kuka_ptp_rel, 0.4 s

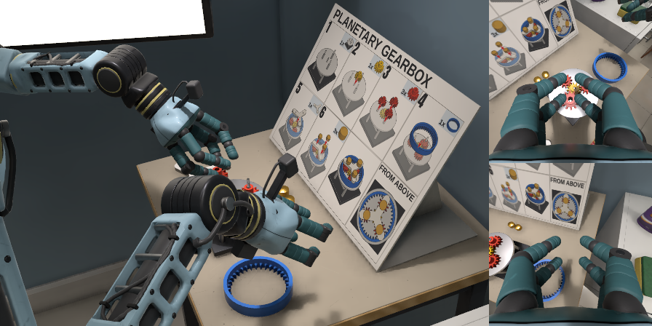R joints -12 38 -19 131 9 -58 120, 461 -193 146, 73 16 -67, 21 -98 0, 26, tips 19 -21 131, 19 21 131, -19 21 131, -19 -21 131. L joints 7 37 -40 121 35 -50 88, 438 39 130, 47 -58 -66, -78 -63 0, 10, tips 19 13 131, 19 -13 131, -19 -14 132, -19 14 131. Torso joints 768. Base. Camera 116 -762 763, 33 73 -59, 89 -46 -7

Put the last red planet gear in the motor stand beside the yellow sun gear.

R: GRIP(26.1)
L: PTP_REL {A1 -0.32, A2 -0.23, A3 -0.29, A4 -1.02, A5 -0.19, A6 1.03, A7 -0.53}
L: GRIP(10.6)
